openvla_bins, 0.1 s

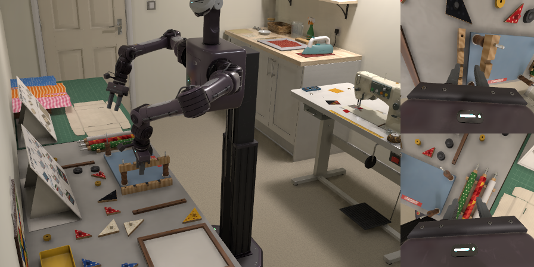R -441 -131 2204, -27 96 6, -79 -26 55, 43. L -253 148 1840, -12 77 63, -37 -62 69, 34. Base. Camera 997, 1 -91 -41

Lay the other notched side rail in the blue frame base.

128 128 128 128 128 128 100 128 134 131 129 127 128 78 128 128 128
